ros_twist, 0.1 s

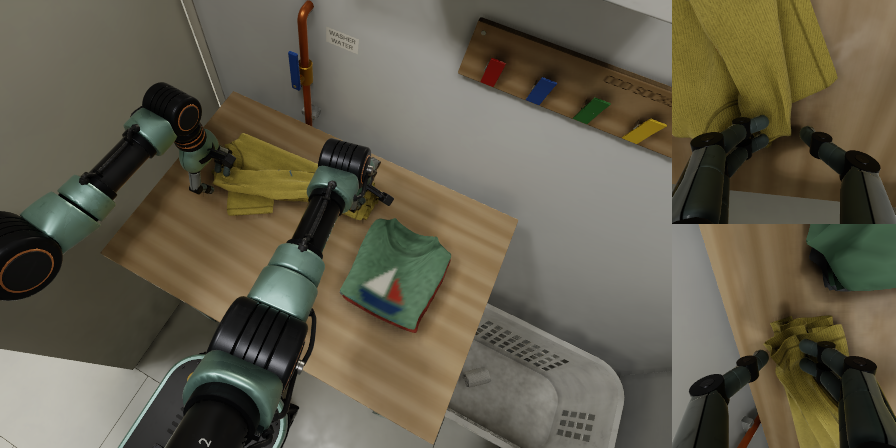R 696 -146 847, 39 -3 -92, -91 12 -39, 33, tips 0 -26 146, 12 25 147, -12 25 147. L 568 155 831, 4 -4 -100, -100 -4 -3, 34, tips 0 26 146, 12 -25 147, -12 -25 147. Base. Camera 288 -278 1608, 36 17 -91, 47 -88 2

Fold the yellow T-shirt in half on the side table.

right_twist: {linear: {x: -0.020, y: -0.001, z: 0.047}, angular: {x: -0.02, y: 0.10, z: 0.00}}
right_gripper: {position: 0.033}
right_thumb: {thumb_x: 0.000, thumb_y: 0.000, thumb_z: 0.000}
right_index: {index_x: 0.000, index_y: 0.000, index_z: 0.000}
right_middle: {middle_x: 0.000, middle_y: 0.000, middle_z: 0.000}
left_twist: {linear: {x: -0.006, y: -0.001, z: 0.044}, angular: {x: 0.00, y: 0.00, z: 0.00}}
left_gripper: {position: 0.034}
left_thumb: {thumb_x: 0.000, thumb_y: 0.000, thumb_z: 0.000}
left_index: {index_x: 0.000, index_y: 0.000, index_z: 0.000}
left_middle: {middle_x: 0.000, middle_y: 0.000, middle_z: 0.000}
cmd_vel: {linear: {x: 0.000, y: 0.000}, angular: {z: 0.00}}
